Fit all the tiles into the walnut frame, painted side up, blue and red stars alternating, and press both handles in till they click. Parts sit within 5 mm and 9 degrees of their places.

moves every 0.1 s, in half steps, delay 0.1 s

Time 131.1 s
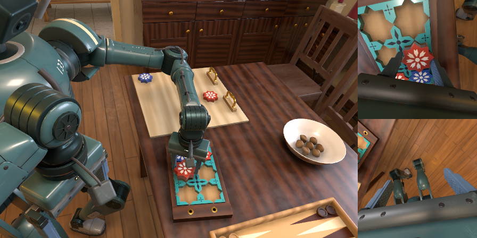C543 R466605303501600500459500409110e429574243 L518662367499600501404499527062e504610441

hold
hold
L500500500
L500502500
L500504500
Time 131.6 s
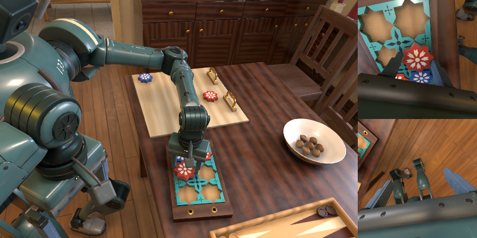C543 R466605303500600500459500409110e429574243 L518663367500600500404500527062e504610441

L500510500
L500514500
L500518500
L500518500
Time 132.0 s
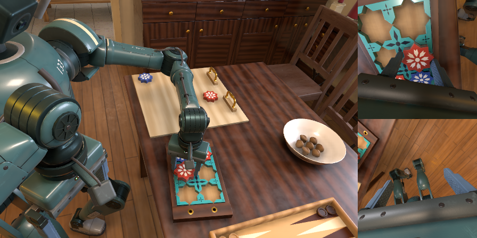C543 R466605303500600500459500409110e429574243 L518665367500600500404500527062e504611441

L500514500
hold
hold
L500500500500500500514
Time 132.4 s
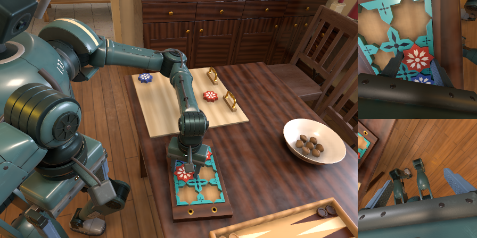C543 R466605303501600500459500409110e429574243 L518667367500600500404500527062e504612441

L500500500500500500505
hold
hold
L500498500
L500488500e503488500
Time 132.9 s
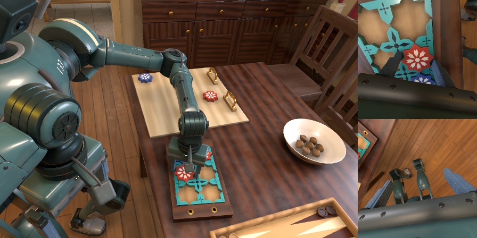C543 R466605303501600500459500409110e429574243 L518667367500600500404500527067e504612441

L499474502e502484507
L493466515500498500500e499484517
L489466533e495482532
L481474559500498500500
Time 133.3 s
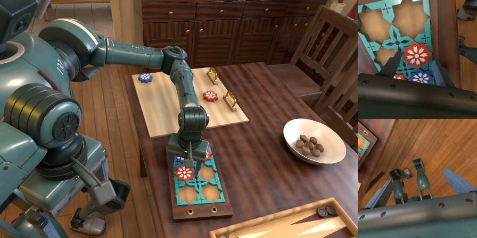C543 R466605303500600500459500409110e429574243 L517663368500600500404500527067e504609443

L472486583500498500500
L465496605500496500500
L461498617500496500500
L458500623500496503500
